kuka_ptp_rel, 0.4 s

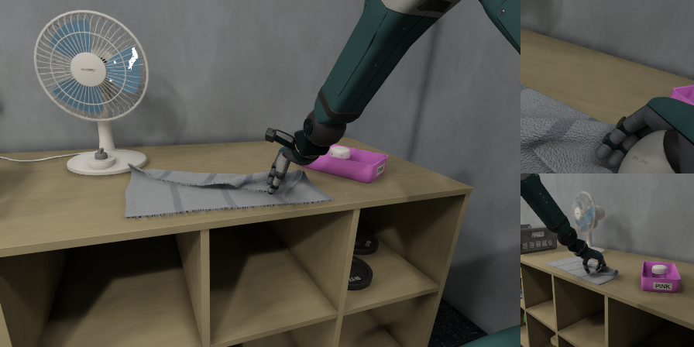R joints -1 37 104 -8 31, 702 37 699, 23 32 -92, 91 -41 9, 29, tips 15 25 124, 21 67 125, 4 70 125. Torso joints 399. Camera 14 336 993, 88 -34 -34, -35 -94 4

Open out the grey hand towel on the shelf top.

PTP_REL {A1 0.12, A2 0.39, A3 -0.42, A4 -0.46, A5 -0.09}
GRIP(17.2)
SET_thumb({thumb_x 0.1, thumb_y 4.8, thumb_z 0.0})
SET_index({index_x 0.0, index_y -5.0, index_z 0.0})
SET_middle({middle_x 0.1, middle_y -3.9, middle_z 0.2})
